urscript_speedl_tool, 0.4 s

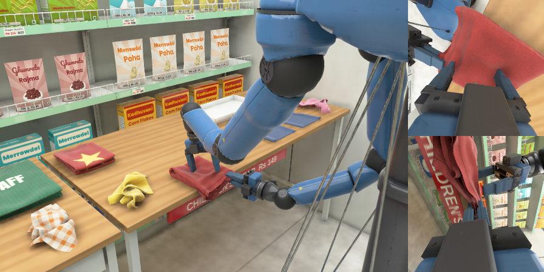R 89 640 1093, -77 0 64, 0 -100 0, 11. L -4 619 1125, 21 97 -11, -87 24 42, 94. Base. Camera 1454, -1 40 92, 100 1 0

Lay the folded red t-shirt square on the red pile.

speedl(in_tool([0.000, -0.022, 0.000, 0.00, 0.00, 0.00]), a=5) # right
rq_move(248) # right
speedl(in_tool([0.000, 0.000, 0.000, 0.00, 0.00, 0.00]), a=5) # left
rq_move(1) # left
set_base([0.000, 0.000, 0.000])
